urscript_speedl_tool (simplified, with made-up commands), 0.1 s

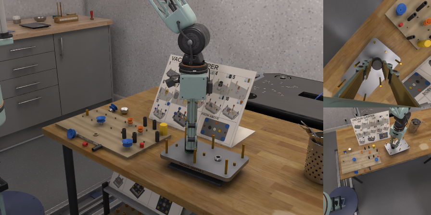R 100 556 1099, 0 100 0, 8 0 100, 40. Base. Camera 650, 0 37 93, 100 0 0

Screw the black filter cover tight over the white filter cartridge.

speedl(in_tool([0.000, 0.008, -0.008, 0.00, 0.00, 0.00]), a=5)
rq_move(214)
set_base([0.000, 0.000, 0.00])
